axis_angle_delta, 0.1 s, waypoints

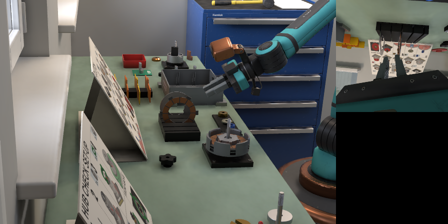R 559 299 128, 85 14 -50, -32 91 -28, 18. Base. Camera 532 2014 676, 8 -94 -34, -99 -10 3

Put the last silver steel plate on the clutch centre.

position: 2.5 -3.7 -1.4; rotation: 0.89 0.29 -0.35 14.3
base: 0.0 -0.1 0.0
